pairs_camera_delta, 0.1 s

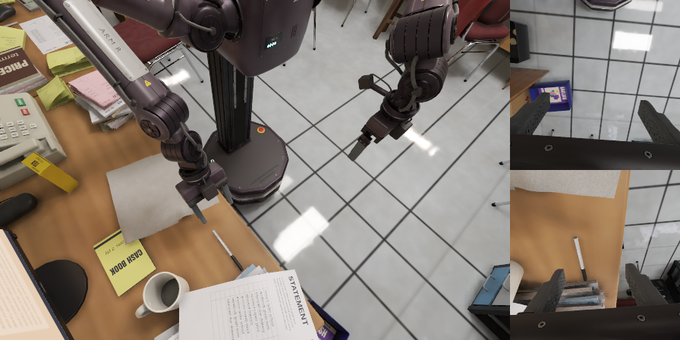R -104 103 629, 23 73 64, 77 -54 34, 74. L 292 -68 614, -6 47 88, 77 -54 34, 110. Camera 712, 6 -48 -88

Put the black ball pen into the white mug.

R: position x=-14 y=+29 z=+2 rotation rx=-9.3 ry=+6.4 rz=-4.1 grip=-29 | L: position x=+0 y=+1 z=+0
